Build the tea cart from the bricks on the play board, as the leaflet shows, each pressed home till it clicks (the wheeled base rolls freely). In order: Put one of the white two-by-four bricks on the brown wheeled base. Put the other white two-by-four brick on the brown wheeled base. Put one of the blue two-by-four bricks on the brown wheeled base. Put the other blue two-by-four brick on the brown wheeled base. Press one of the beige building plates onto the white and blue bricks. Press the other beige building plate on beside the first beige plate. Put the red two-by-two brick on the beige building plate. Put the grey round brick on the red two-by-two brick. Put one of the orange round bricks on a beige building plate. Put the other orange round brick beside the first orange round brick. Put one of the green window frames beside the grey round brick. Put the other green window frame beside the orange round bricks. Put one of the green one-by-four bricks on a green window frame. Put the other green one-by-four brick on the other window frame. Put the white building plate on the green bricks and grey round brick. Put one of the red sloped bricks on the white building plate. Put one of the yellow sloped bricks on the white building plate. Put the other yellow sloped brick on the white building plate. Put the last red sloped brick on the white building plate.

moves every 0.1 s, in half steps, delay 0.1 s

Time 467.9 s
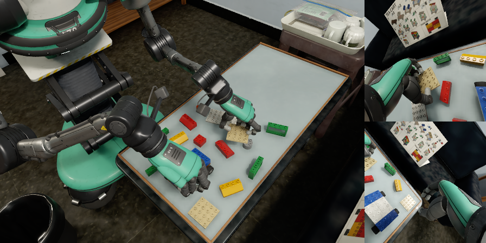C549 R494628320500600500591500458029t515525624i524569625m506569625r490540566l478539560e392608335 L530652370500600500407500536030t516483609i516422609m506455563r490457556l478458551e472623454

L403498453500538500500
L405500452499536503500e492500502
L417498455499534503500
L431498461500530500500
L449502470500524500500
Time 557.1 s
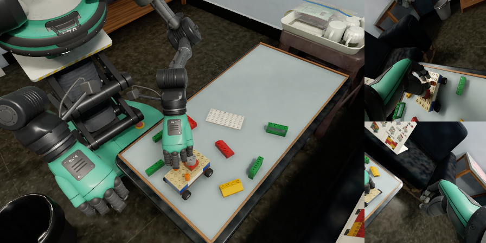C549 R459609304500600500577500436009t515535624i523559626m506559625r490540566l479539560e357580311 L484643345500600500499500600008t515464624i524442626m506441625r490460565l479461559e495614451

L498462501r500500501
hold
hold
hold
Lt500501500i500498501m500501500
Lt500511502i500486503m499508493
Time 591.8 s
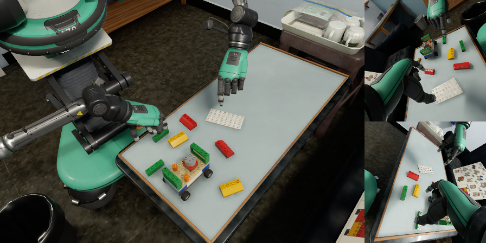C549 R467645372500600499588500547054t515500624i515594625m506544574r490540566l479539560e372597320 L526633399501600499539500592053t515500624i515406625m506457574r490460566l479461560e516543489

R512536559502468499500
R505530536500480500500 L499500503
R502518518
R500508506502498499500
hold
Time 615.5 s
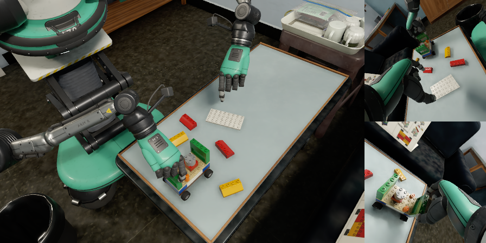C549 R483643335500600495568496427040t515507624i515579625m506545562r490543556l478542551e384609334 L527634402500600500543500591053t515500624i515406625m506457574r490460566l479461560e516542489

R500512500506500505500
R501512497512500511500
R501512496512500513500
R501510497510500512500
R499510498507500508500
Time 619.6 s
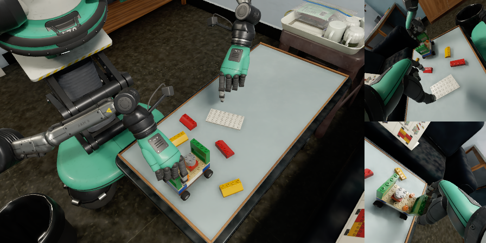C549 R483642335497600498568501427053t515500624i515593625m506543574r490540566l479539560e385610334 L527634402500600500542500591053t515500624i515406625m506457574r490460566l479461560e516542489

Lt500501500i500498500
Lt500505500i500494500
Lt500510500i500491499
Lt500511499i500491498
hold
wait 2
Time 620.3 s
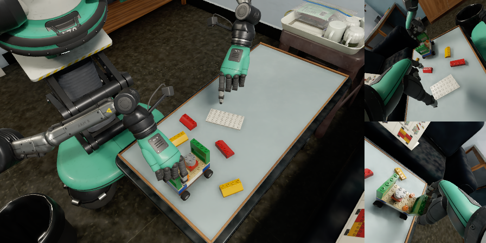C549 R483642335497600498568501427053t515500624i515593625m506543574r490540566l479539560e385610334 L527634402500600500542500591071t515512623i515395624m506457574r490460566l479461560e516542489

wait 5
R499480496 L498518501t500495501i500504501
R495460491500502500500 L498538501t500492502i500509503
R481446474500506500500 L500560500t500483504i500519504m500500498r500500498l500500498
R469440455499510498500 L502574499t500494501i500508501m500500501r500500499l499500500
R457438442501514497500 L502576499t500493499i500508496m500500501r500500501l500500501
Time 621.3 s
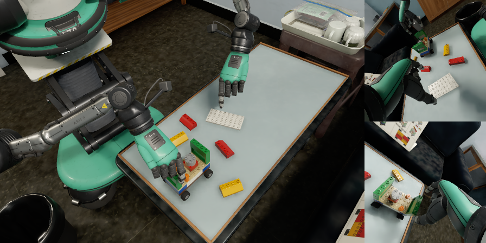C549 R481635332497600498567501426053t515500624i515593625m506543574r490540566l479539560e385608333 L527641402499600500543500590059t515504625i515404626m506456574r490460566l479461559e516551490

R449438432502516499500e467478469 L500568500t500497497i500503493m500500501r500500501l500500501
R446440429502516499500e464474467 L500552500t500495494i500508487
R446440429499516498500 L500534500t500493490i500504493
R447444437499514498500 L500516500t500496493i500503492
R451448446500512500500 Lt500496493i500502496
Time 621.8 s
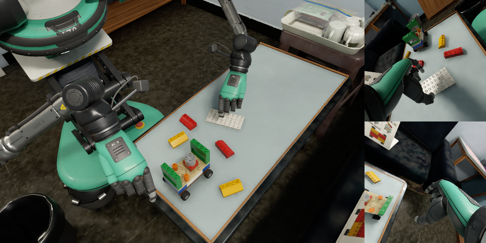C549 R468618315499600499556500417053t515500624i515593625m506543574r490540566l479539560e376603325 L527658402499600500542501591041t515493620i515418615m506456574r490460566l478461560e512571491

R461460458502510499500 Lt500495498i500503499
R475470466500508500500 Lt500489498i501509499m500500497r500500497l501500498
R488484481 Lt500498498i500501499m500500499r500500499l501500500
Lt500496499i500504498m500500499r500500499l500500499
Lt501493499i501506498m500500497r500500497l500500498
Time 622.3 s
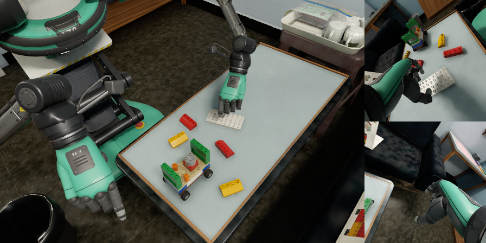C549 R459609304500600500549500413053t515500624i515593625m506543574r490540566l479539560e371599322 L527658402500600500542500591028t515483614i516424612m506456573r490460565l479461559e512572491

Lt500503497i500496500m500500501r500500501l500500501
L500502500m500500502
L500522500r500500502
L500542500500498500500r500500501
L498546501
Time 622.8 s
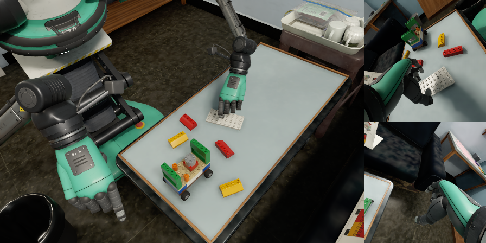C549 R459609304500600499549500413053t515500624i515593625m506543574r490540566l479539560e371599322 L527660402500600500543500590033t515486610i515420611m506457574r490460566l479461560e512574490

L496540501
L496530501
L500520500
L503510501
L500504500t500497497i500503496
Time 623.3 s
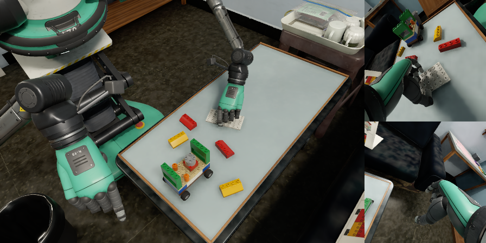C549 R459609304500600499549500413053t515500624i515593625m506543574r490540566l479539560e371599322 L527670402500600500542500591034t515487610i515419611m506456574r490460566l479461560e509582489

L500504500t500496500i500504499
Lt500495500i500505500m500500498r500499498l500500499
Lt501495499i501504499l500500498
L500500500t501494498i501504498m500500497r500500497l500500497
Li501505498m500500497r500500498
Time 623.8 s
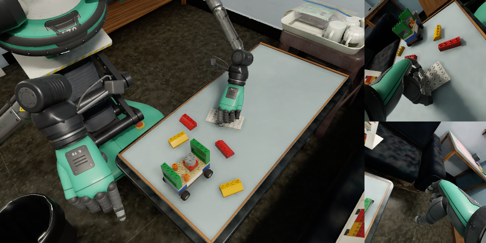C549 R459609304500600499549500413053t515500624i515593625m506543574r490540566l479539560e371599322 L527671402500600500542500591030t516484609i516423610m506456573r490459565l478461559e509582489

L500496500t500494499r500500498l501499498
L500492500i501507498m500500498r500499498
L499490498t500493499l500499499
L499484498t500492498i501508498m500500499l500500499
L500476500
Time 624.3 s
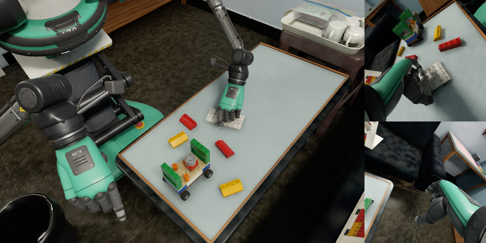C549 R459609304500600499549500413053t515500624i515593625m506543574r490540566l479539560e371599322 L527670402500600500542500591029t516484608i516422609m506456569r490459562l479460556e509581489

L501470502t500491498i501509498m500500498r500500499l500500499
L500468500t501490498i502510497r500500498
L500480500
L500492500t501488498i502511497l501500499
Lt501488497i501512496m500500499r500499499
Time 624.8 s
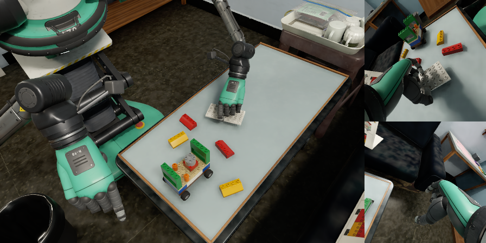C549 R459609304500600499549500413053t515500624i515593625m506543574r490540566l479539560e371599322 L527663402500600500542500591029t516484608i516422609m506456567r490459560l478460555e511576490

hold
L500496500t501486497i502513496l500499499
L501482502
L499464503t501485496i502515495m500499499r499500499
L498440501
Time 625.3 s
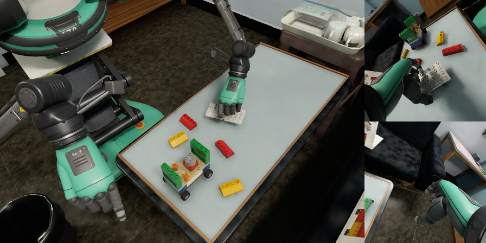C549 R459609304500600499549500413053t515500624i515593625m506543574r490540566l479539560e371599322 L527661402500600500542500591029t516483608i516422609m506456566r490458559l479459553e511575491

L496420495500496500500t501484496i503516495m500499498l500500499
L486418475500482500500
L473428454501468502500t501483495i503517494r500499499l500500499
L466448439501460502500
L463468430500456500500t501481494i503519493m500500499r500499498
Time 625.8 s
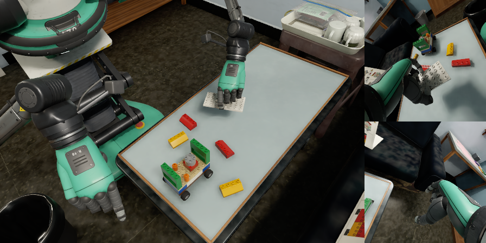C549 R459609304500600499549500413053t515500624i515593625m506543574r490540566l479539560e371599322 L524643397500600500530500595030t516483609i516422609m506455564r490458558l478459552e515556491

L461478424500450500500
L460480420500446500500
L459480417500444500500
L456480415499444498500
L454482416499444498500t501481494m500500499l500499499
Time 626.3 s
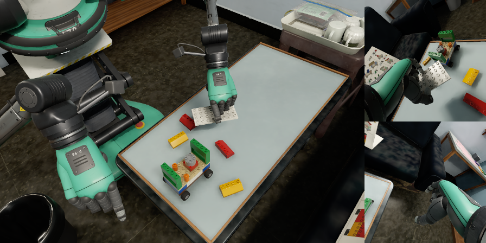C549 R459609304500600499549500413053t515500624i515593625m506543574r490540566l479539560e371599322 L514636377499600501484499599029t516483609i516422609m506455563r490457556l478459552e511583485

L453482418500444500500
L456490426500448500500
L459500437501454497500
L472514457502468499500
L484526476500482500500
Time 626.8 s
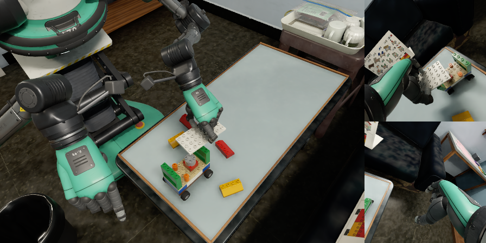C549 R459609304500600499549500413053t515500624i515593625m506543574r490540566l479539560e371599322 L503633356499600500440500580029t517483609i516422609m506455562r490457556l478458551e501608457

L493528490
L497520497
hold
hold
hold
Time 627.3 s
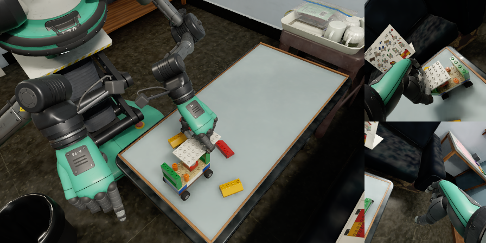C549 R459609304500600499549500413053t515500624i515593625m506543574r490540566l479539560e371599322 L500638352499600500433500575029t517483609i516422609m506455562r490457556l478458551e498611453

L482504489500502500500
L465506475500504500500
L463504470
L467502475500502500500
L477502482
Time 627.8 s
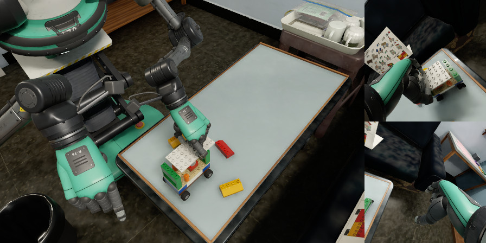C549 R459609304500600499549500413053t515500624i515593625m506543574r490540566l479539560e371599322 L495639348499600500435500576029t517483609i516422609m506455562r490457556l478458551e496613448

L486502490
L495504497
L498506501
L501506502
hold
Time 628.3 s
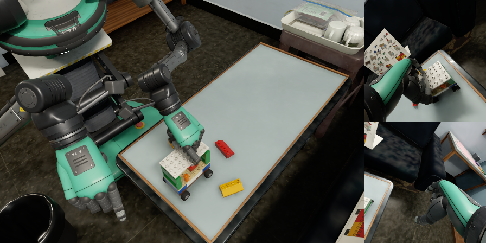C549 R459609304500600499549500413053t515500624i515593625m506543574r490540566l479539560e371599322 L492640345499600500435500576029t517483609i516422609m506455562r490457556l478458551e494614445

L502502499
L503500497
L503500497
L503502497
L500502500
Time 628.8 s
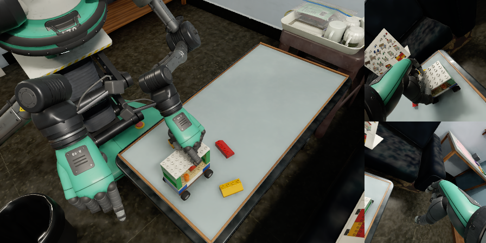C549 R459609304500600499549500413053t515500624i515593625m506543574r490540566l479539560e371599322 L492641345499600500435500576029t517483609i516422609m506455562r490457556l478458551e494614445

L499502503
hold
hold
L500508500
L500514500
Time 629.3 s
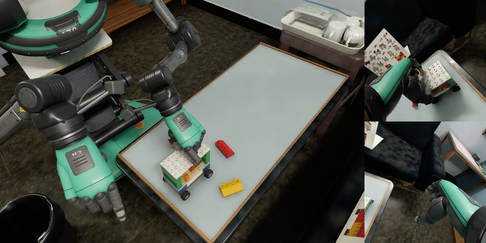C549 R459609304500600499549500413053t515500624i515593625m506543574r490540566l479539560e371599322 L492641345499600500435500576029t517483609i516422609m506455562r490457556l478458551e494614446

L501522502e504500505
L501528502
L501532502
L501530502
L501528504
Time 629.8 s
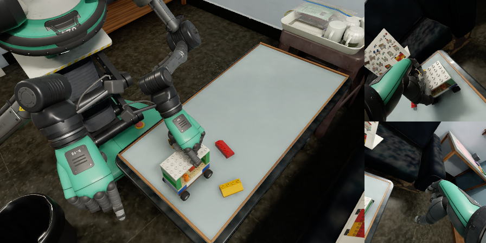C549 R459609304500600499549499413053t515500624i515593625m506543574r490540566l479539560e371599322 L492642345500600498435501576030t517484607i516422608m506455562r490457556l478458551e494614446

hold
hold
L503514503
L503502503i503519494
L503498501t500486499i502514498m500500503r500501502l501501501
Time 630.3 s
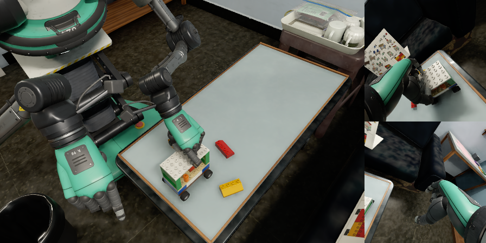C549 R459609304500600499549500413053t515500624i515593625m506543574r490540566l479539560e371600322 L492642345500600499435501576030t517484607i516422608m506455562r490457556l478458551e494614446

Lt499496502i500504503m500501506r500501504l501502505
L500498500t498504504i499496505m500501510r500503507
Lt498505503i499494504m500501508r500502507
Lt498506502i500493503m500500506r500501505l500500502
L499502503t498506502i500494502r500499503l500500502
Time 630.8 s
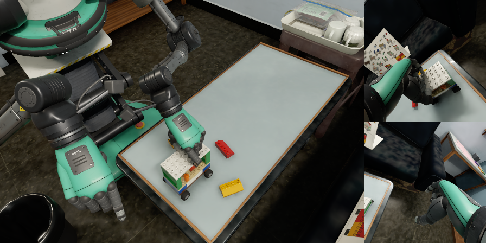C549 R459608304500600499549499413053t515500624i515593625m506543574r490540566l479539560e371600321 L492641345500600499435500576031t515485611i515422612m506457572r490460563l478460556e494614445

L499500503i500495502r500500502
L499496504t499505502i499500500l500500502
L505484509i500502499
L514468519500498500500t502496495i500504496l501501502
L533468544500496500500t502493493i501506493
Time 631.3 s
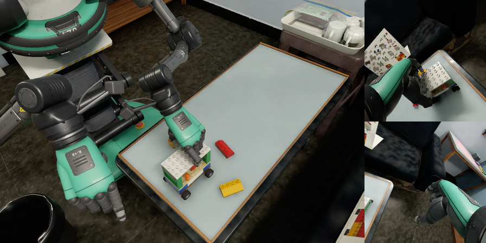C549 R459609304500600500549500413053t515500624i515593625m506543574r490540566l479539560e371600321 L492639346499600500435500576040t513492614i515417614m506456574r490460566l478460558e495613446

R501500504 L553476569500494500500t502491494i501507495
R506506519 L567482592500494500500t502489497i502510497e533464599
R513514540500498500500 L571486604500494500500t501497499i500501500e534448613
R522524564500496500500 L572488607502492499500t501491497i501507497m500500497r500499498l500500498e527436619
R530534583500496500500 L573490605502492499500t500498500i500504500m500501500r500499500l501500500
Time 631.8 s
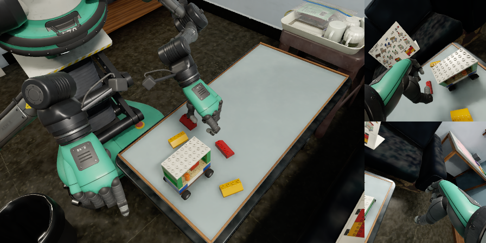C549 R460610308500600500549500413053t515500624i515593625m506543574r490540566l479539560e372601323 L507633365500600499431500573022t516479607i517427608m506456574r490460566l479461560e502606466

R535540598500496500500 L578494599502492499500t501493500i501510500m500500501l500500501
R536542606500494500500e539524530 L578496595500492500500t501494501i500503501r500500501l500500501
R535540604502494499500e539522532 L572492588500492500500t501493500i501504500e485424585
R534536600502494499500e543522537 L566490584502494499500t500498499i500503499m500500499e450474568
R536538602500494500500e547522542 L569492591502492499500t500495497i502511496m500500497r500500497l500500498e429504560
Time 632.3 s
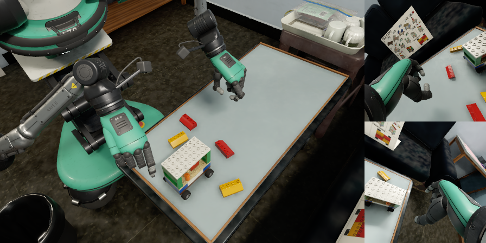C549 R469620334500600500553500415053t515500624i515593625m506543574r490540566l479539560e382607330 L527631392500600499426500568011t517471606i517434607m506456575r490460566l479461560e503582495

R538538607500494500500e551520547 L574494602502492499500t500501500i500502500m499500500r500501500l501500500
R542540613500494500500e552518553 L573494603502492499500t500501501i500500501m500500501r500500501
R542542613500494500500e552514557 L565492593502492499500t501494499i501504499m500500499r500500499l500500499
R539546611502494499500e548512560 L553492574502494499500t500499501i499499501m500500501r500499500l500500501
R538546612502494499500e547510563 L537494551502496499500t500497499i500503499m500500499r500500499l500500499
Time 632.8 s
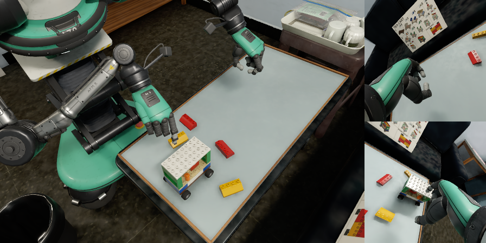C549 R480631363500600499558500418053t515500624i515593625m506543574r490540566l479539560e396612344 L545629417500600500422500563005t517469606i518440607m506457574r490460566l479461559e485583507

R538544612500494500500e554496550 L522496529502496499500t500503501i499496502m500500502r500500501l500500501
R538544612500494500500e566476529 L508498512m500500501
R535550596502494499500e561474527
R532558576502496499500e540488540 L498500501
R523554552502496499500e518500538
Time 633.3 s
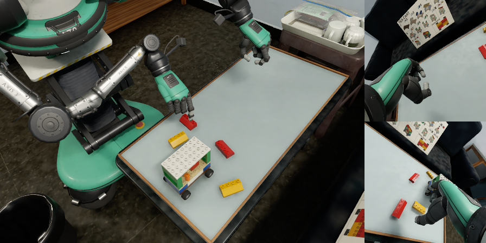C549 R490644392499600499562500422053t515500624i515593625m506543574r490540566l479539560e411610356 L550628425500600500421500561006t518468606i518438608m506457574r490460566l478461560e482583509

R508542527e503504522
R499526509
R498510501
hold
hold
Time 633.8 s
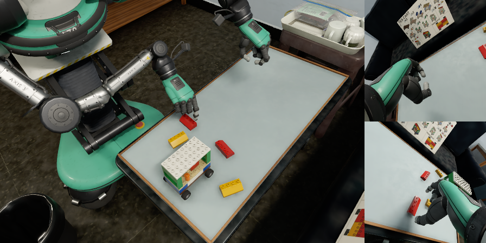C549 R493654400500600500563500423053t515500624i515593625m506543574r490540566l479539560e413610362 L550628425500600501421500561006t518468606i518438608m506457574r490460566l478461560e482583509

R500504500
R501524502
R499544503
R499548503
R499544503
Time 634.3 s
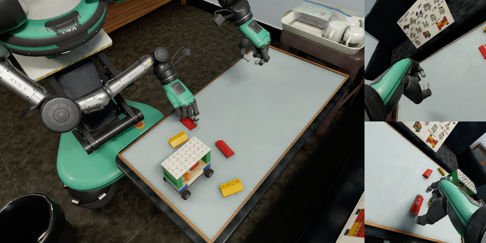C549 R493660400500600500564500423053t515500624i515593625m506543574r490540566l479539560e412611363 L550628425500600501421500561006t518468606i518438608m506457574r490460566l478461560e482583509

R499530503
R499518503t500504500i500497500
R499510503t500506500i500495500
Rt500506500i500492500
Rt500506500
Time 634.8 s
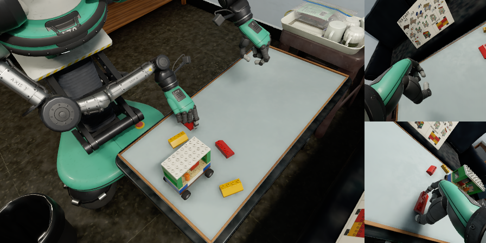C549 R493667401500600500563500423047t515505624i515589625m506543574r490540566l479539560e411612365 L550628425500600501421500561006t518468606i518438608m506457574r490460566l478461560e482583509

R500498500t500505500i500495500
R502498499t500505500i500495500
Rt500501500i500499500
Rt500508500i500492500m500500499r500500499l500500499
R501498502t501516499i501484499m500500497r500500497l500500497
R501490502t502521498i502479498
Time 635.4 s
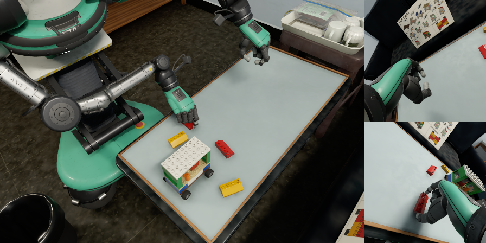C549 R493666401500600500563500423040t515509624i515584625m506543574r490540566l479539560e411612365 L550628425500600501421500561006t518468606i518438608m506457574r490460566l478461560e482583509

R498480501m500500497r500500497l501500497e506496492
R497468499t502522497i502479497m500500497r500500497l501501498e507494489
R500460500t501522497m500500497l501501498e506494492
R500472500m500500497r500500497l500500498
hold
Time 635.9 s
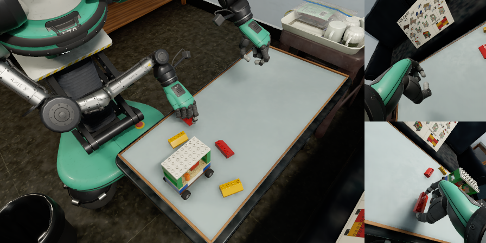C549 R493660401500600500563500423038t515510624i516583625m506543569r490540562l479540555e412611363 L550628425500600501421500561006t518468606i518438608m506457574r490460566l478461560e482583509

R500498500m500500497r500501497l500500498
hold
Rm500500497r500501498l500501498
hold
R500490500m500501498r500501498
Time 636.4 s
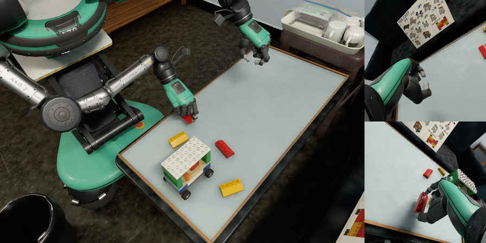C549 R493659401500600500563500423038t515510624i516583625m506543565r490541558l479540553e412611363 L550628425500600501421500561006t518468606i518438608m506457574r490460566l478461560e482583509

R500470500
R501446496m500501499l500501499
R499426490500496500500r499501499
R498418473500484500500e504484455
R496424447500464500500e496468409
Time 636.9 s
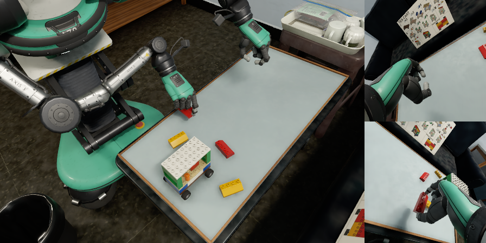C549 R493648400500600500564500423039t515510624i516583625m506545563r490542556l478542551e413609361 L550628425500600501421500561006t518468606i518438608m506457574r490460566l478461560e482583509

R495444426500448500500e479458381
R493464418500440500500e456460382
R493478418500436500500e441464395
R495480418501436502500e433470414
R494482416503438501500
